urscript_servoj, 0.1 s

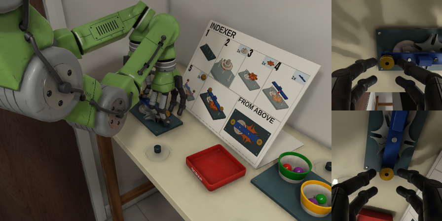R joints -30 14 19 74 123 138 143, 488 20 60, 2 -7 -100, 97 23 0, 35, tips 19 -25 147, 18 26 147, -18 25 147, -18 -25 147. L joints -2 -13 61 51 128 137 -142, 467 187 61, -14 1 -99, -3 -100 0, 35, tips 18 25 147, 18 -25 147, -18 -25 147, -18 25 146. Torso joints 818. Base. Camera 66 -574 569, 47 68 -56, 82 -57 -1
servoj([-0.5321, 0.2455, 0.3273, 1.2875, 2.1527, 2.4010, 2.5030]) # right
rq_move(183) # right
set_thumb([0.019, -0.025, 0.147]) # right
set_index([0.018, 0.026, 0.147]) # right
set_middle([-0.018, 0.025, 0.147]) # right
set_ring([-0.018, -0.025, 0.147]) # right
servoj([-0.0305, -0.2196, 1.0689, 0.8885, 2.2313, 2.3967, -2.4820]) # left
rq_move(185) # left
set_thumb([0.018, 0.025, 0.147]) # left
set_index([0.018, -0.025, 0.147]) # left
set_middle([-0.018, -0.025, 0.147]) # left
set_ring([-0.018, 0.025, 0.146]) # left
set_torso([0.818])
set_base([0.000, 0.000, 0.0000])

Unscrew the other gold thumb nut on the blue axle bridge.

servoj([-0.5307, 0.2691, 0.2821, 1.3149, 2.1144, 2.4786, 2.9371]) # right
servoj([-0.0510, -0.2567, 1.1526, 0.8145, 2.2197, 2.3183, -2.9174]) # left
set_thumb([0.018, 0.026, 0.146]) # left
set_middle([-0.018, -0.025, 0.146]) # left
